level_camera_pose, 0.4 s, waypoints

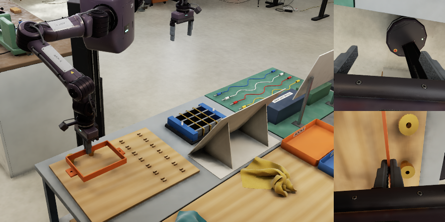R -276 888 1131, 0 100 0, -63 -1 77, 4. L 97 584 1669, 0 100 1, -71 1 -70, 110. Base. Camera 962, 2 52 85, 100 -5 0
R431722533500600500437499577004 L524646667500600501429501430110 B500500500

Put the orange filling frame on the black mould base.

R437716538500600500436500577000
